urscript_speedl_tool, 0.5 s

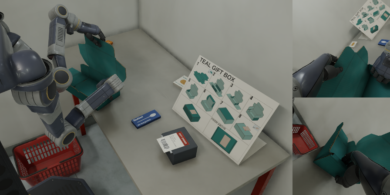R -200 939 1086, 15 93 32, -71 -12 69, 36, tips 15 23 124, 21 76 125, 5 72 126, -12 70 121, -28 71 109. L -242 714 1197, 15 98 10, -94 17 -29, 0, tips 16 -62 119, 20 -77 126, 0 -64 126, -13 -65 120, -27 -87 110. Base. Camera 1774, 0 66 75, 100 0 0

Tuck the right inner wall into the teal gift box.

speedl(in_tool([-0.020, 0.001, 0.001, -0.12, -0.40, -0.04]), a=5) # right
rq_move(164) # right
set_thumb([0.000, 0.000, 0.000]) # right
set_index([0.000, 0.000, 0.000]) # right
set_middle([0.000, 0.000, 0.000]) # right
set_ring([0.000, 0.000, 0.000]) # right
set_little([0.000, 0.000, 0.000]) # right
speedl(in_tool([0.000, 0.000, 0.000, 0.00, 0.00, 0.00]), a=5) # left
rq_move(255) # left
set_thumb([0.000, 0.000, 0.000]) # left
set_index([0.000, 0.000, 0.000]) # left
set_middle([0.000, 0.000, 0.000]) # left
set_ring([0.000, 0.000, 0.000]) # left
set_little([0.000, 0.000, 0.000]) # left
set_base([0.000, 0.000, 0.000])
